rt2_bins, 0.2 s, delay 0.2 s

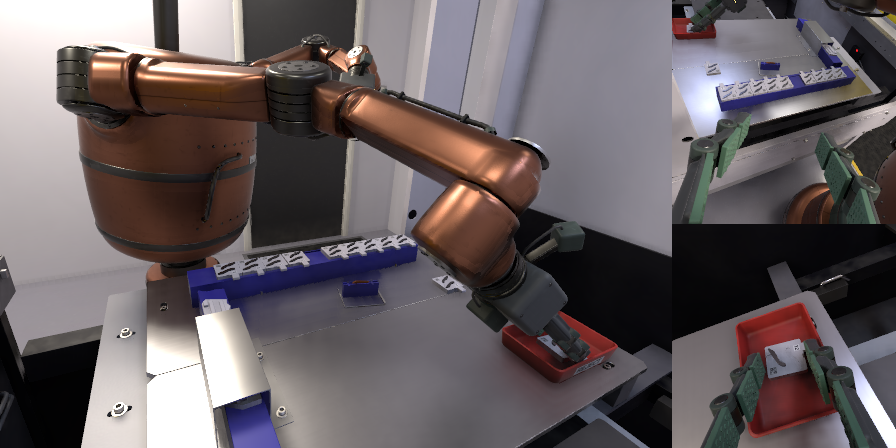R 873 -266 33, 59 47 -65, 62 -78 0, 47. L 456 119 243, 16 -77 -61, -98 -20 0, 75. Camera 691 -730 332, -27 89 -37, 95 31 6

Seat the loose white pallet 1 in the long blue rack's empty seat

0 109 143 146 127 128 131 167 128 128 128 128 128 128 117
